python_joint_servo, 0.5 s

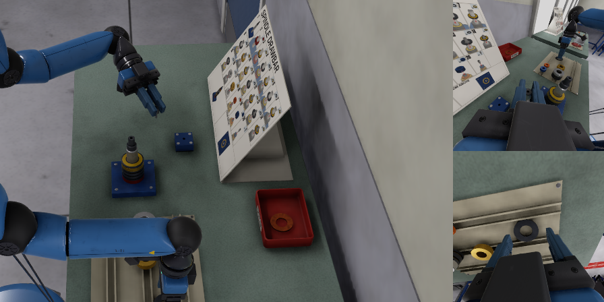R joints 1 17 70 0 -95 -1, 507 -222 900, -14 0 -99, 1 -100 0, 72. L joints 34 10 76 70 -95 -97, 518 259 1019, 43 -83 -34, -89 -46 0, 14. Torso joints 845. Base. Camera 451 -1014 2175, 14 69 -71, 99 -13 6
right.servo_j([0.013, 0.303, 1.218, -0.005, -1.663, -0.024])
right.gripper.move(0.072)
left.servo_j([0.592, 0.169, 1.322, 1.216, -1.650, -1.685])
left.gripper.move(0.014)
torso.move(0.845)
base.move(0.000, 0.000, 0.000)

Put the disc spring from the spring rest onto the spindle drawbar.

right.servo_j([0.005, 0.289, 1.184, 0.000, -1.576, -0.015])
left.gripper.move(0.000)
